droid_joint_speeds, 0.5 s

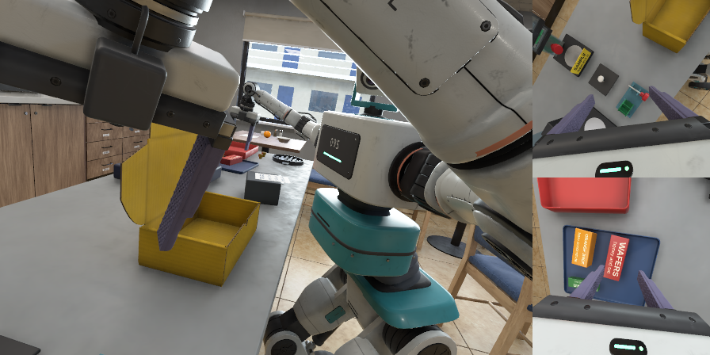R joints 99 97 -72 71 -103 107 -91, 286 -724 100, 10 -10 -99, -87 47 -13, 78. L joints 103 60 -69 73 99 -102 -54, 537 393 198, 28 -27 -92, -92 -34 -18, 128. Torso joints 206. Base. Camera 447 631 319, -22 -94 -25, -97 19 14

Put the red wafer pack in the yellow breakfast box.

[-0.04, -0.05, -0.02, -0.12, -0.04, -0.05, 0.05, 0.39, 0.00, 0.00, 0.00, 0.00, 0.00, 0.00, 0.00, 0.00, 0.000, 0.000, 0.000, 0.000]
